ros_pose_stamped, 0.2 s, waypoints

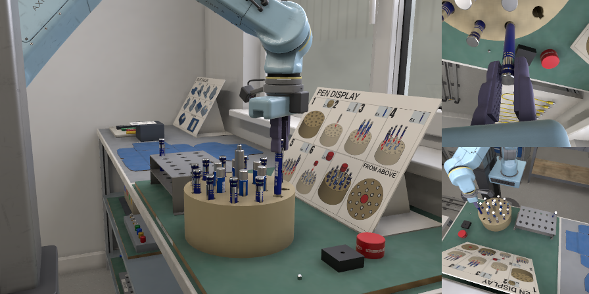R 24 -529 204, 0 0 -100, 51 -86 0, 14. Camera -627 -163 350, 92 -35 -20, -36 -93 0
pose: {position: {x: 0.0241, y: -0.5288, z: 0.2042}, orientation: {x: 0.965, y: 0.263, z: 0.001, w: 0.001}}
gripper: {position: 0.0138}

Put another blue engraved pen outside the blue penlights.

pose: {position: {x: 0.0241, y: -0.5288, z: 0.1992}, orientation: {x: 0.965, y: 0.263, z: 0.001, w: 0.001}}
gripper: {position: 0.0089}
